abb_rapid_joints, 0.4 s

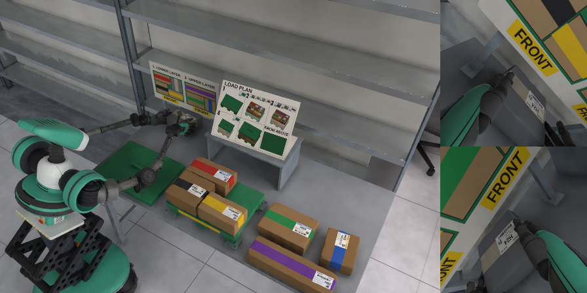R joints 87 17 -44 51 55 -43 96, 864 -85 104, 43 85 -30, 69 -52 -51, 30, tips 56 104 74, 27 144 96, 4 154 102, -18 145 97, -40 123 85. L joints 88 8 -58 48 44 -26 110, 853 -42 92, 41 -88 -22, -81 -47 36, 31, tips 56 -104 74, 28 -145 95, 4 -154 101, -17 -146 97, -39 -123 85. Torso joints 80. Base. Camera -414 -1399 1643, 56 44 -70, 60 -80 -3
T_ROB_R: MoveAbsJ [86.6,17.0,-44.2,50.8,54.9,-43.3,96.4], vmax, fine, tool0;
T_ROB_R: g_MoveTo 30.4;
T_ROB_R: Set_thumb [55.6,103.6,74.4];
T_ROB_R: Set_index [26.8,144.1,96.2];
T_ROB_R: Set_middle [4.1,153.9,101.5];
T_ROB_R: Set_ring [-17.9,144.9,96.9];
T_ROB_R: Set_little [-39.8,122.6,85.5];
T_ROB_L: MoveAbsJ [87.6,8.2,-58.3,48.3,44.0,-26.5,110.3], vmax, fine, tool0;
T_ROB_L: g_MoveTo 31.0;
T_ROB_L: Set_thumb [55.7,-103.6,74.3];
T_ROB_L: Set_index [27.6,-144.8,94.9];
T_ROB_L: Set_middle [4.4,-154.4,100.8];
T_ROB_L: Set_ring [-17.4,-145.5,96.5];
T_ROB_L: Set_little [-39.4,-123.0,85.0];
Set_torso [79.7];
Set_base [0.0,0.0,0.0];

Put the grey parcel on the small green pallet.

T_ROB_R: MoveAbsJ [86.4,15.7,-43.4,49.9,58.5,-42.2,93.1], vmax, fine, tool0;
T_ROB_R: g_MoveTo 15.4;
T_ROB_R: Set_thumb [56.2,103.5,74.6];
T_ROB_R: Set_index [27.4,135.3,104.9];
T_ROB_R: Set_middle [5.4,146.5,109.2];
T_ROB_R: Set_ring [-15.9,135.9,106.9];
T_ROB_R: Set_little [-38.6,116.3,92.1];
T_ROB_L: MoveAbsJ [87.6,7.4,-58.9,47.8,50.2,-24.2,105.5], vmax, fine, tool0;
T_ROB_L: g_MoveTo 15.4;
T_ROB_L: Set_thumb [56.3,-103.5,74.5];
T_ROB_L: Set_index [27.4,-134.5,105.2];
T_ROB_L: Set_middle [5.4,-144.7,111.5];
T_ROB_L: Set_ring [-16.3,-137.8,105.0];
T_ROB_L: Set_little [-38.0,-117.0,91.4];
Set_base [-94.0,2.8,-1.3];
